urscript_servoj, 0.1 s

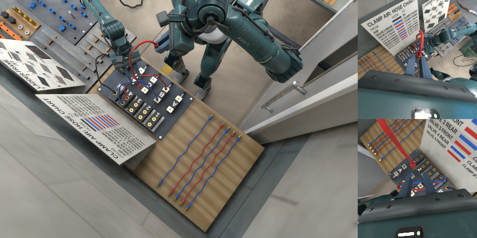R joints 84 36 -77 111 80 -65 15, 473 -8 280, 30 52 -80, 87 -49 0, 29. L joints 131 43 -76 95 119 -89 15, 409 114 592, 40 -47 -79, -77 -64 0, 12. Torso joints 487. Base. Camera 640 366 1208, -15 -12 -98, -62 79 0
servoj([1.4725, 0.6268, -1.3402, 1.9347, 1.3941, -1.1357, 0.2639]) # right
rq_move(187) # right
servoj([2.2863, 0.7580, -1.3238, 1.6568, 2.0755, -1.5520, 0.2653]) # left
rq_move(227) # left
set_torso([0.487])
set_base([0.000, 0.000, 0.0000])

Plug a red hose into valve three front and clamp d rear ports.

servoj([1.4634, 0.5483, -1.3620, 1.8725, 1.3503, -1.1225, 0.2784]) # right
rq_move(192) # right
servoj([2.2798, 0.7666, -1.3248, 1.6743, 2.0724, -1.5418, 0.2696]) # left
rq_move(254) # left
set_torso([0.491])
set_base([0.000, 0.000, 0.0004])
